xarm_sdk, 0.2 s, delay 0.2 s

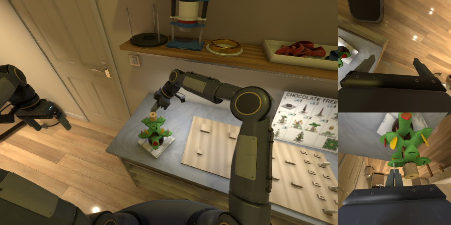R 557 71 1099, -3 58 -82, -100 -6 -1, 2. L 400 464 1163, 0 0 -100, 0 100 0, 110. Base. Camera 54 -1 1586, 70 -2 -71, -3 -100 0
right.set_servo_cartesian([557.0, 70.6, 1099.2, -179.6, 35.2, -86.2])
right.set_gripper_position(17)
left.set_servo_cartesian([400.0, 464.2, 1162.9, -180.0, -0.1, 180.0])
left.set_gripper_position(850)
base.move(0.0, 0.0, 0.0)

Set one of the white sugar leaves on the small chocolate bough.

right.set_servo_cartesian([556.2, 71.5, 1098.0, -179.6, 35.2, -86.2])
right.set_gripper_position(37)
left.set_servo_cartesian([399.9, 464.2, 1163.0, -180.0, -0.1, 180.0])
base.move(0.0, 0.1, 0.0)
